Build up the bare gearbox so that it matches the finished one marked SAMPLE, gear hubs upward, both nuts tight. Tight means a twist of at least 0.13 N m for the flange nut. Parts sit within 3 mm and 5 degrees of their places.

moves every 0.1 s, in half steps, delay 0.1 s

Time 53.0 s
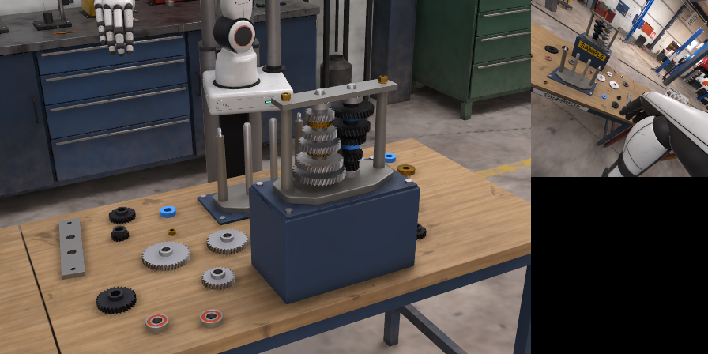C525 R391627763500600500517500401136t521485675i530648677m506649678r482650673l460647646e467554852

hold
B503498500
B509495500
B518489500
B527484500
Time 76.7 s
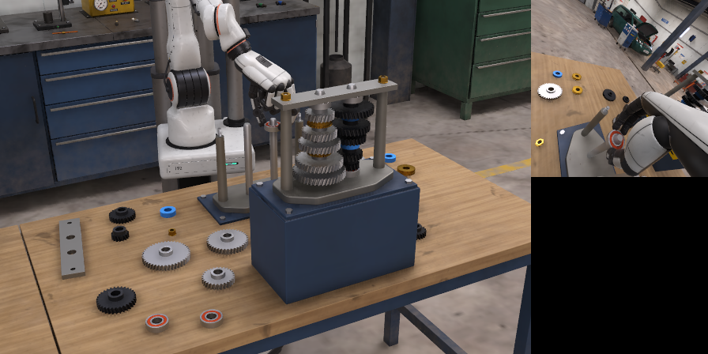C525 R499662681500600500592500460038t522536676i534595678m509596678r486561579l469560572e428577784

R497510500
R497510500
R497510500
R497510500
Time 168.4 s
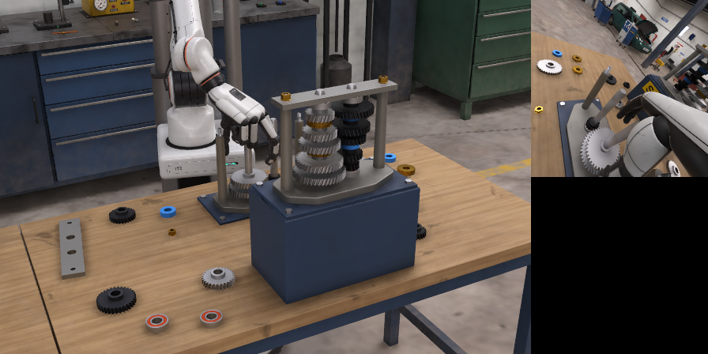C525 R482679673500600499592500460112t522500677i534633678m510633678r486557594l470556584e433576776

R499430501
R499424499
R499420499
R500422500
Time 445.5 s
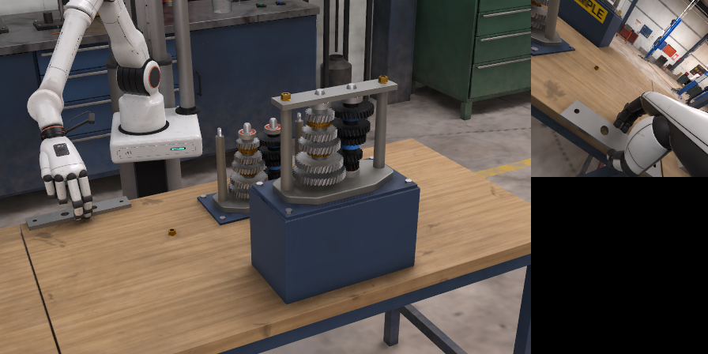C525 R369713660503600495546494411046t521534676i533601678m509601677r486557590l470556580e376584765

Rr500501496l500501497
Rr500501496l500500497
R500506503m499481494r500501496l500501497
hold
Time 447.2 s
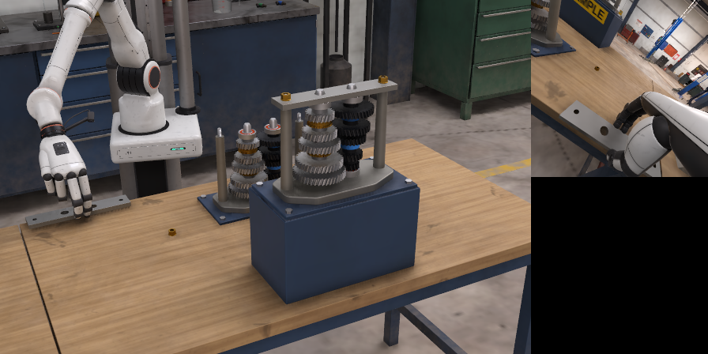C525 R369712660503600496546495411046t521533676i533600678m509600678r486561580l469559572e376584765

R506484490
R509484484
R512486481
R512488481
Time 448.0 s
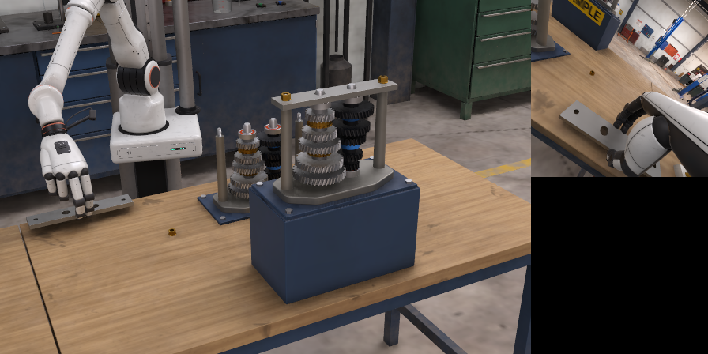C525 R372708653503600496546495411046t521533676i533600678m509600678r486561580l469559572e377585763

hold
hold
R514492499
R529488494t502535489m499482494
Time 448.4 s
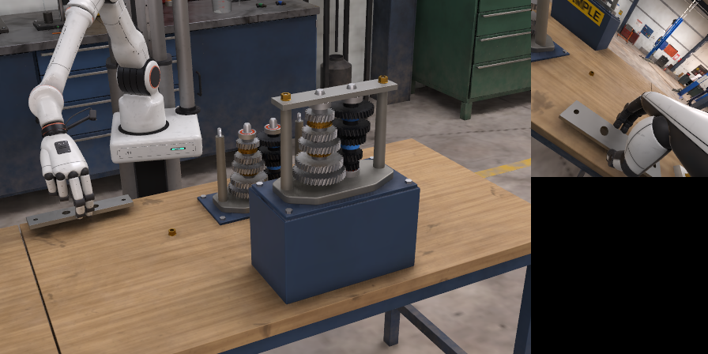C525 R372708653503600496546495411046t521533676i533600678m509600678r486561580l469559572e377585763

R540484490497502500500
R546480487
R552478487
R550480486
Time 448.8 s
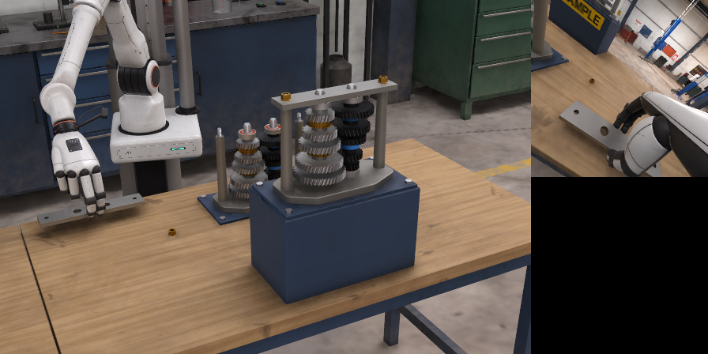C525 R382705650503600495545494411046t521533676i533600678m509600678r486561580l469559572e380584764

R549482487
R549480487500502500500
R550480488
R547482489
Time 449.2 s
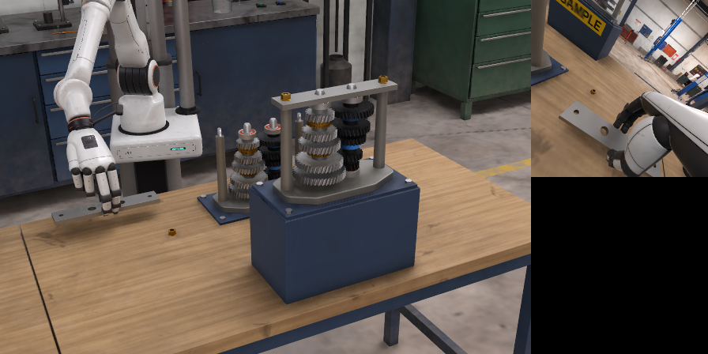C525 R393702647502600495544495411046t521533676i533600678m509600678r486561580l469559572e384584764

R538484491
R528486493499500499500
R517490496
hold
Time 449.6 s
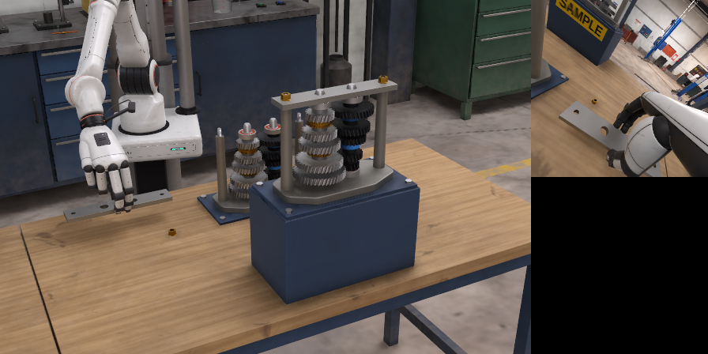C525 R400700644502600495544494411046t521533676i533600678m509600678r486561580l469559572e387584764

hold
hold
R503480503
R509462502
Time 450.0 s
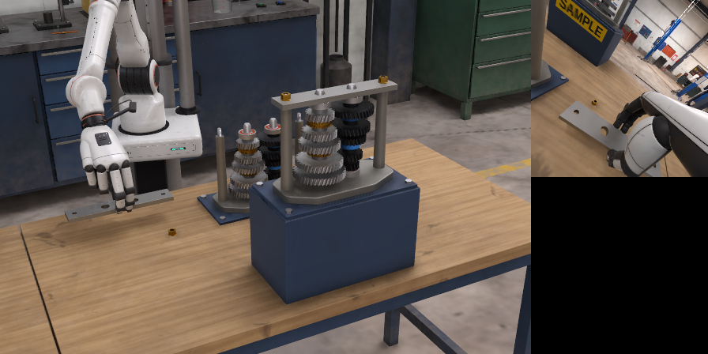C525 R401700644503600495544494411046t521533676i533600678m509600678r486561580l469559572e387584764

R513442501
R517430502
R520418502
R521414503500500500500
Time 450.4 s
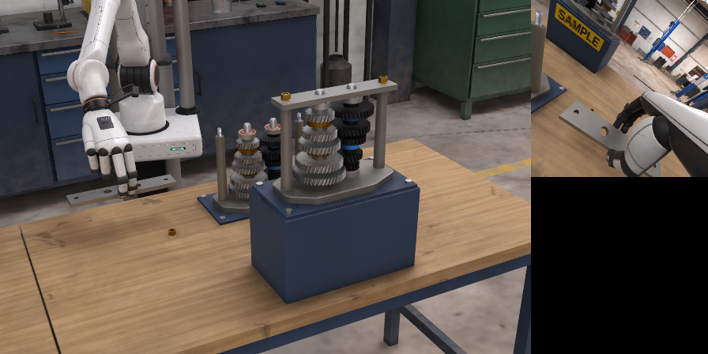C525 R404687644503600494544494411046t521533676i533600678m509600678r486561580l469559572e388582769

R521412500
R523412501
R523412501
R524410503
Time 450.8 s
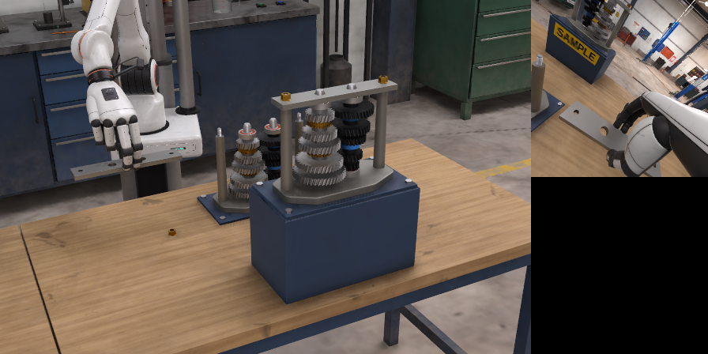C525 R409669644503600494544494411046t521533676i533600678m509600678r486561580l469559572e389579775

R533414508
R545424516
R558440522
R568456528
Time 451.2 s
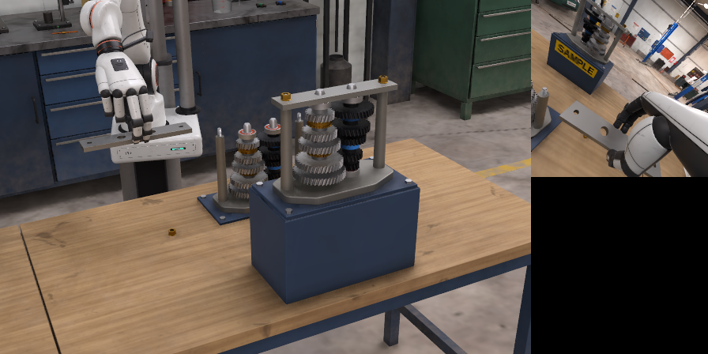C525 R417652646503600494544494410045t521533676i533600678m509600678r486561580l469559572e391578780

R576472532
R577484536
R579490538
R579494538
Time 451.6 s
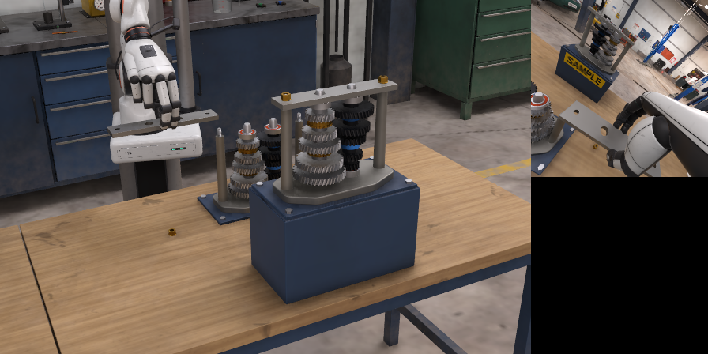C525 R434647653502600494544494410045t521533676i533600678m509600678r486561580l469559572e393577785

R580496539
R579496538
R580496539
R579496538
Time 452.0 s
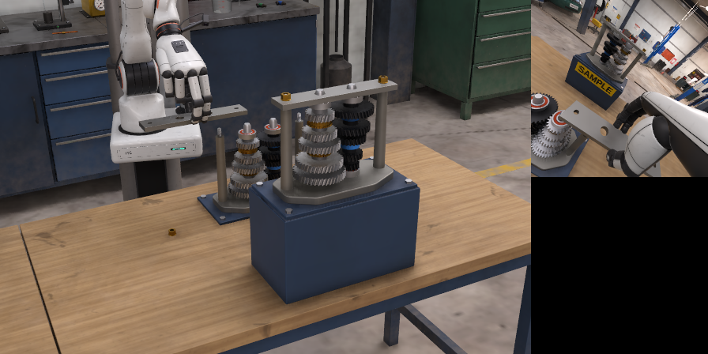C525 R452647661502600494544494410045t521534676i533600678m509600678r486561580l469559572e394577788

R580496539
R578496539
R579496538
R577496536
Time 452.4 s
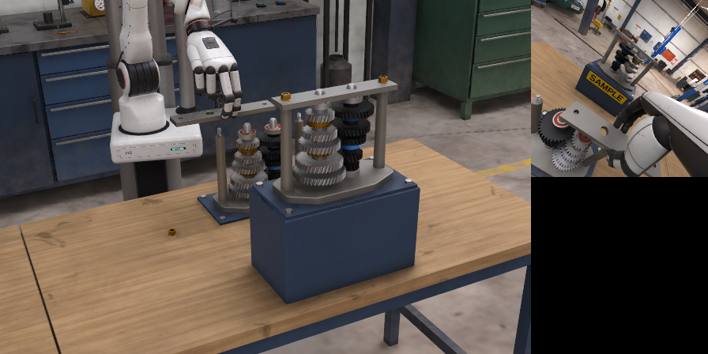C525 R470647669502600494544494410045t521534676i533600678m509600678r486561580l469559572e397577789

R572500534
R566502531500500497500
R551510527
R538516520
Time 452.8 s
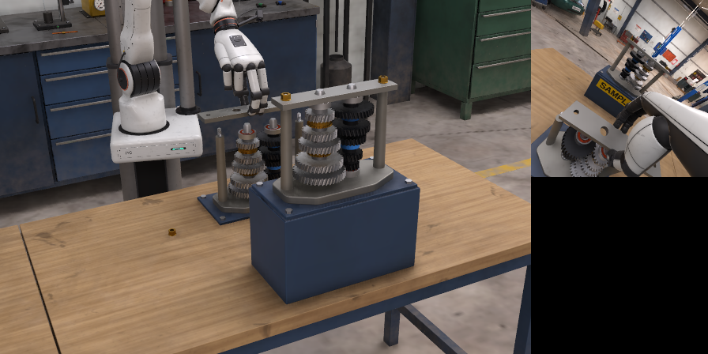C525 R486649676503600494544494410045t521534676i533600678m509600678r486561580l469559572e401577787

R521518513
R507516507
R500508503
hold
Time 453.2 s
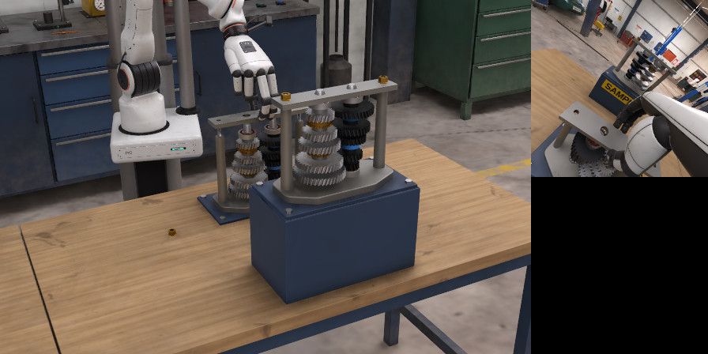C525 R491653678503600495544494410045t521534676i533600678m509600678r486561580l469559572e403578786

hold
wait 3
R495494503
hold
hold
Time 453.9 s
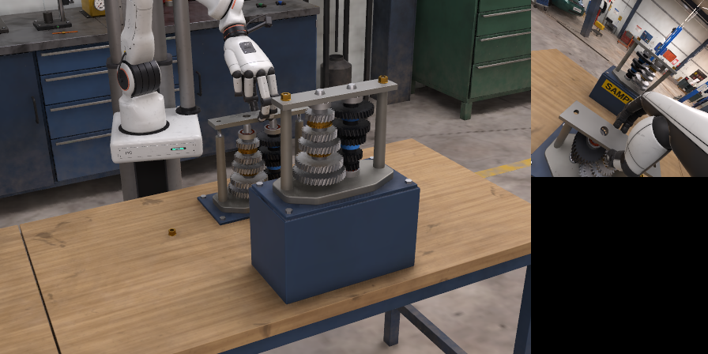C525 R490653678503600494544494410045t521534676i533600678m509600678r486561580l469559572e402578786

R497496500
hold
hold
R499498501
R499500501
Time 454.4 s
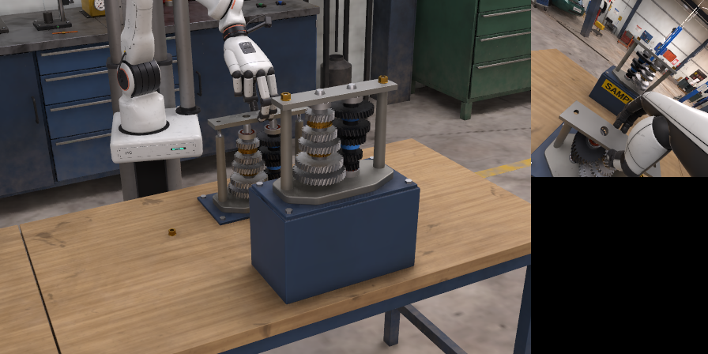C525 R490653678503600495544494410045t521534676i533600678m509600678r486561580l469559572e402578786

R499502501
R499502501
R497502503
R496502502
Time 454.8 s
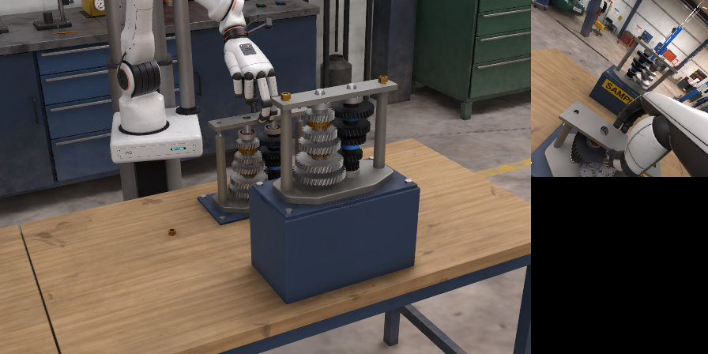C525 R491654678503600495544494410045t521534676i533600678m509600678r486561580l469559572e403578786

R496502502
R497502503
R497502503
R499500501
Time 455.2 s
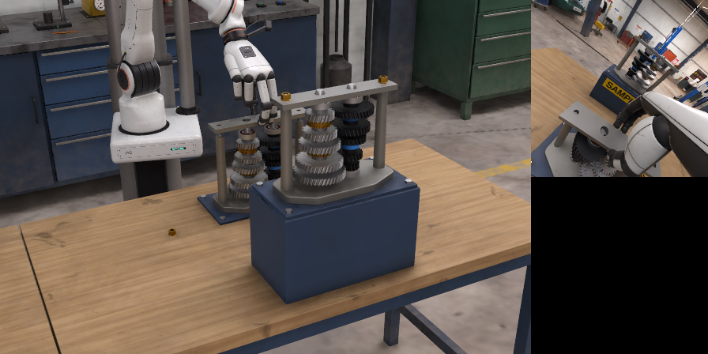C525 R491656678503600495544494410045t521534676i533600678m509600678r486561580l469559572e403578786

R497500500
R497502500
R496502502
R497502503
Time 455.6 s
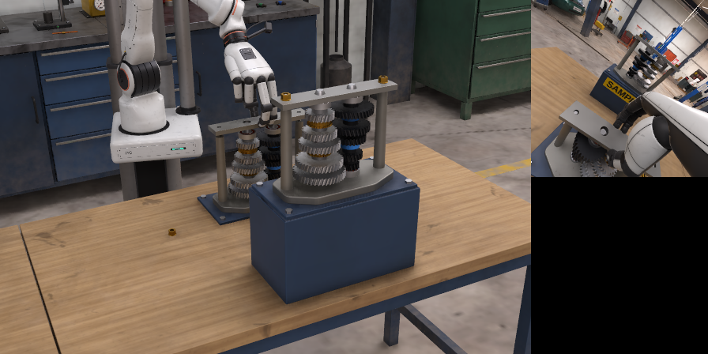C525 R491657678503600495544494410045t521534676i533600678m509600678r486561580l469559572e403578786

R497500503
R499502501
R499502501
R497502503
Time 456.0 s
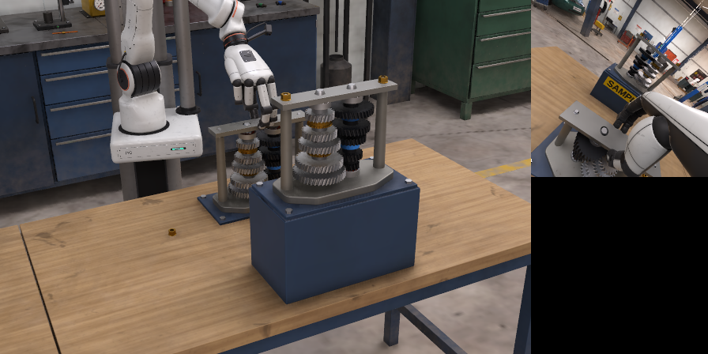C525 R491659678503600494544494410045t521534676i533600678m509600678r486561580l469559572e403578786

R496500502
R496500502
R499502501
R499502501
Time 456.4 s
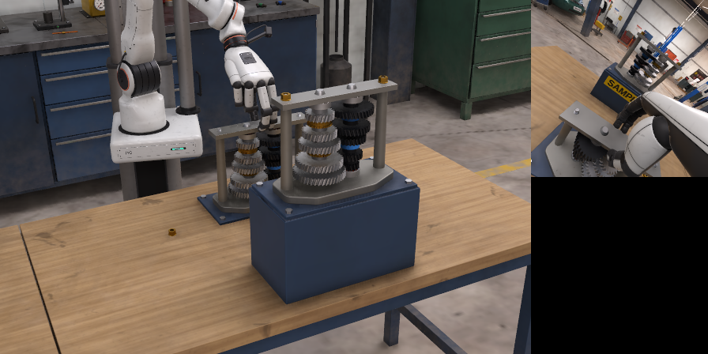C525 R490660678503600495544494410045t521534676i533600678m509600678r486561580l469559572e403578786

hold
hold
R497496500
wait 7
R497498503t501525494i499487497m500488497
R497500503t500507499i500496499m500496499
R497502503t500499500i500501500m500501500
Rt500499500i500501500
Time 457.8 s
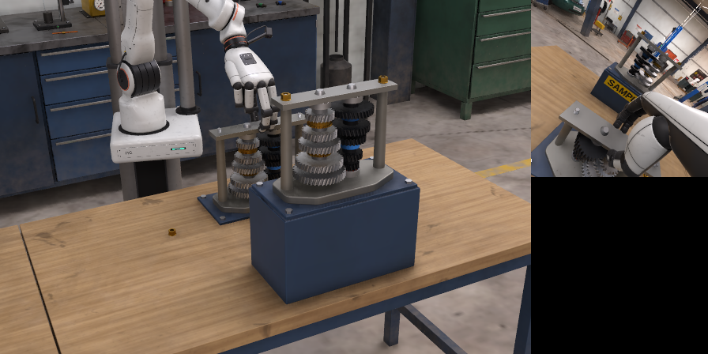C525 R491660678503600494544494410047t520533676i533601678m509601678r486561580l469559572e403578785

Rt500498500i500501500m500501500
Rt500498500i500502500m500502500
Rt500493500i500506500m500506500r500499502l500499502
Rt501489500i500512500m500511499r500497505l500498505
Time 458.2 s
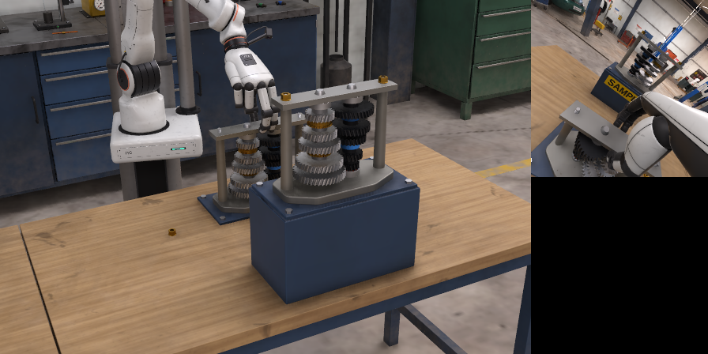C525 R491661678503600495544494410052t520531676i533603678m509604678r486561580l469559572e403578785

Rt501491500i500508500m500508500r501495506
Ri500503500m500503500r500498508l501498507
Rl501500505
Rr500501505l500500504
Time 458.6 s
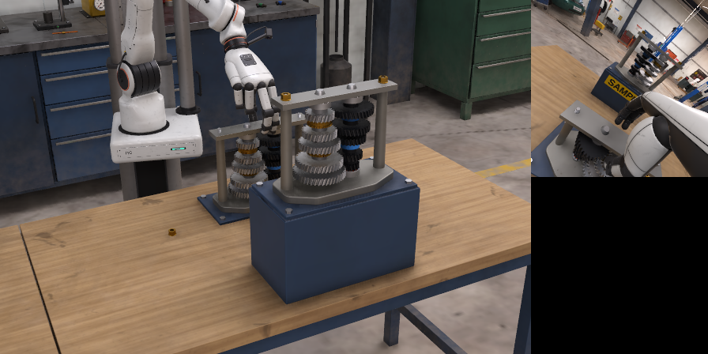C525 R491661678503600495544494410072t521520676i533613678m509613678r486557587l469557578e403578785

Rr500500503l500500502
Rr500500503l500500502
R497496500l501500502
R497486500l501499501
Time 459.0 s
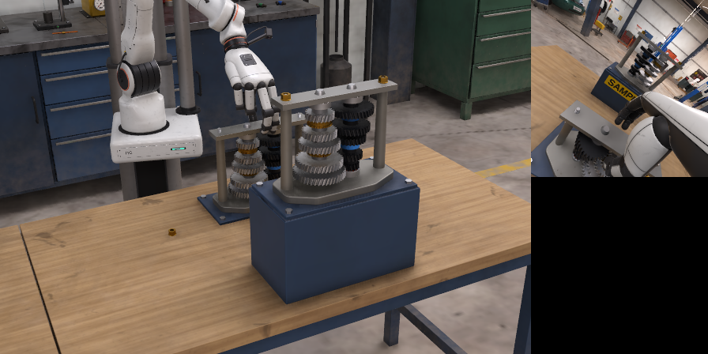C525 R491661678503600494544494410072t521520676i533613678m509613678r486558593l469557583e403578785

R496474502l501499501
R497464503501500501500
R499460501504500504500
R500458500507500504500
